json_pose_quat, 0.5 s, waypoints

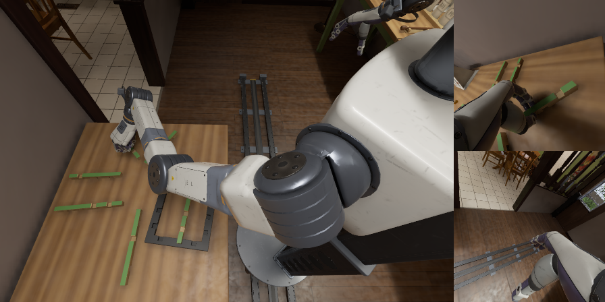R 338 -465 279, 0 0 -100, 100 0 0, 96, tips 15 -12 123, 21 106 124, 4 106 125, -13 107 122, -28 104 102. L 637 352 21, 0 0 -100, 5 -100 0, 10, tips 16 -35 123, 23 -60 124, 6 -60 124, -10 -40 63, -21 -39 57. Base. Camera 64 362 733, 38 -35 -86, -64 -76 3
{"right": {"position": [0.338, -0.465, 0.279], "rotation": [0.000, 0.707, 0.707, 0.000], "gripper": 0.096, "thumb": [0.015, -0.012, 0.123], "index": [0.021, 0.106, 0.124], "middle": [0.004, 0.106, 0.125], "ring": [-0.013, 0.107, 0.122], "little": [-0.028, 0.104, 0.102]}, "left": {"position": [0.637, 0.352, 0.021], "rotation": [0.000, -1.000, -0.027, 0.002], "gripper": 0.010, "thumb": [0.016, -0.035, 0.123], "index": [0.023, -0.060, 0.124], "middle": [0.006, -0.060, 0.124], "ring": [-0.010, -0.040, 0.063], "little": [-0.021, -0.039, 0.057]}, "base": [0.000, 0.000, 0.000]}

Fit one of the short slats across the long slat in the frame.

{"right": {"position": [0.337, -0.465, 0.279]}, "left": {"position": [0.636, 0.352, 0.023], "gripper": 0.000, "thumb": [0.018, -0.058, 0.114], "index": [0.021, -0.047, 0.121], "middle": [0.005, -0.048, 0.119], "ring": [-0.010, -0.041, 0.057], "little": [-0.021, -0.040, 0.053]}}
